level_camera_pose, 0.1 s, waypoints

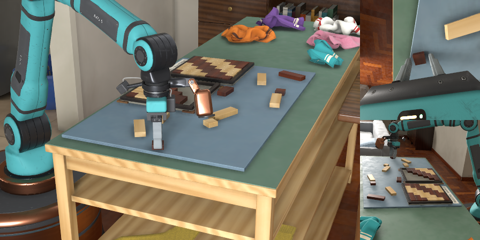R -62 580 1295, 0 100 0, -3 0 100, 45. Camera 612, 0 38 93, 100 1 0
R485645574500600500497500600045

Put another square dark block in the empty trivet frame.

R485645574500600500496500600000
